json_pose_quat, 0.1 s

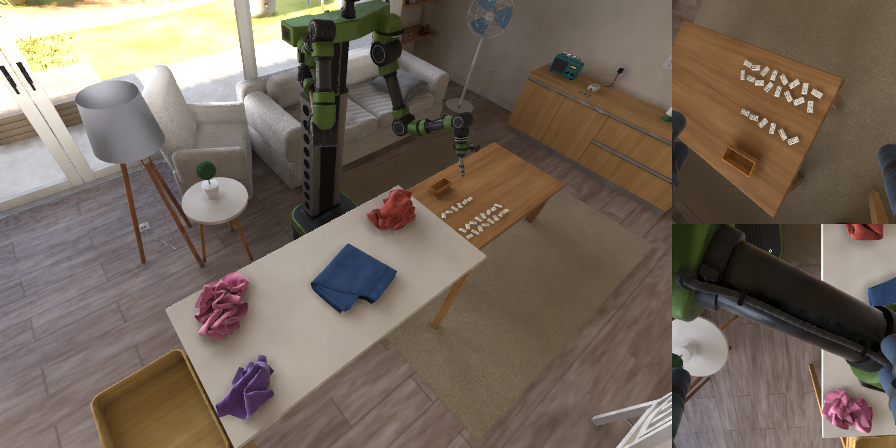R 227 -347 1447, 0 0 -100, 100 0 0, 126, tips 0 -75 146, 12 74 147, -12 74 147. L 653 334 1035, 25 52 -82, 34 -84 -43, 126, tips 0 75 145, 12 -74 147, -12 -74 147. Base. Camera 1319 -1135 2140, -49 45 -75, 62 78 5
{"right": {"position": [0.227, -0.347, 1.447], "rotation": [0.002, -0.707, -0.707, 0.001], "gripper": 0.126, "thumb": [0.000, -0.075, 0.146], "index": [0.012, 0.074, 0.147], "middle": [-0.012, 0.074, 0.147]}, "left": {"position": [0.653, 0.334, 1.035], "rotation": [0.250, -0.944, -0.135, -0.168], "gripper": 0.126, "thumb": [0.000, 0.075, 0.145], "index": [0.012, -0.074, 0.147], "middle": [-0.012, -0.074, 0.147]}, "base": [0.000, 0.000, 0.000]}

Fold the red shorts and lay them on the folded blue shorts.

{"right": {"rotation": [0.001, -0.707, -0.707, 0.001]}, "left": {"position": [0.635, 0.317, 1.037], "rotation": [0.210, -0.939, -0.232, -0.144]}}
